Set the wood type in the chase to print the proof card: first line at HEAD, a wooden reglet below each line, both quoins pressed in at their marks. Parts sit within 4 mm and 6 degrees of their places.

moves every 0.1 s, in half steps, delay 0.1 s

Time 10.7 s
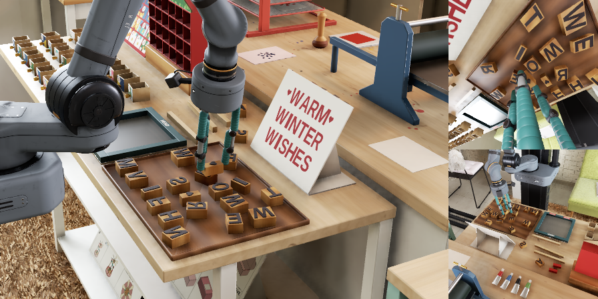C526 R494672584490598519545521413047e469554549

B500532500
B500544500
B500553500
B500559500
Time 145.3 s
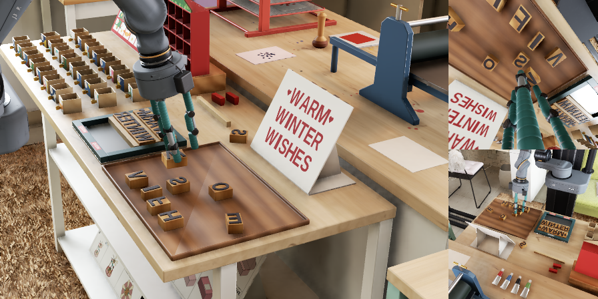C526 R474672597518598510417521448047e423558570

R425500580502402502500
R422502581502400504500
R423500579500402502500
R423500577500404502500
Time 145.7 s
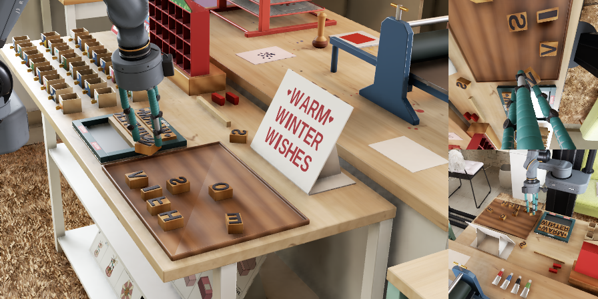C526 R455672616504598519484520403047e421557575

R432500568500414502500e497506532
R440500561500424502500
R452500548502440502500
R465502537502454502500
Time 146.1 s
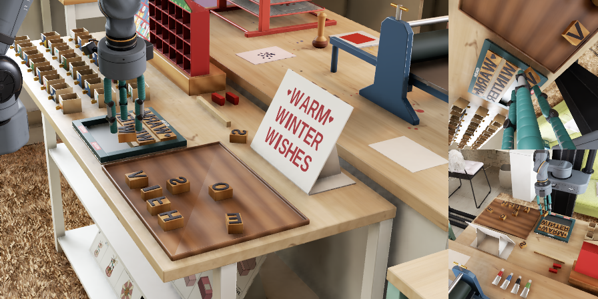C526 R444672627495598519531519407047e420557582

R476506522500470502500
R487510513500484502500
R493510507500492500500
R498508502
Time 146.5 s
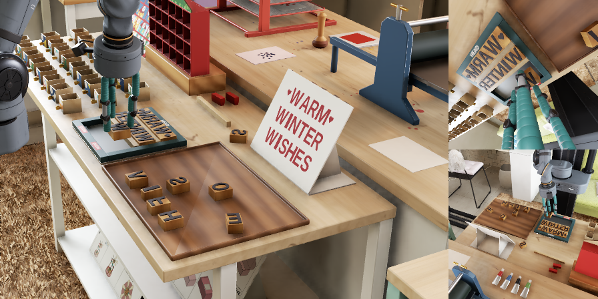C526 R440674631491598517546520413047e422559586

R500506500
hold
hold
hold
hold
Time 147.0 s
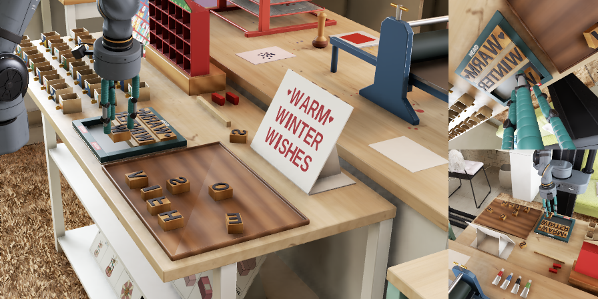C526 R440675630491598517545520413047e422559587

R498502498498500504500
R498508498497500508500
R500516498497500506500
R500522498
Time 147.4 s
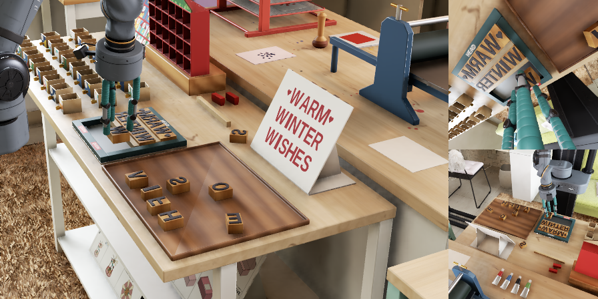C526 R440677630487598516545520413047e424560588

R500524500
R498524500
R500516498
R502510496
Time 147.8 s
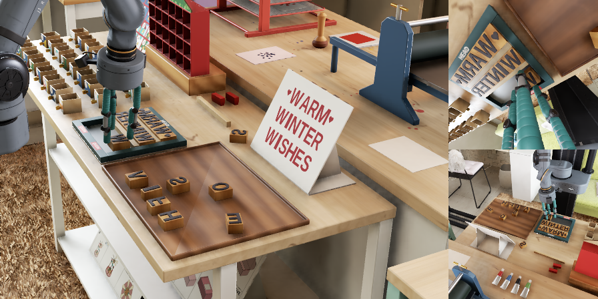C526 R440681630487598515545520413047e426563590

R502504496
R502502496
R502502498
R500504500
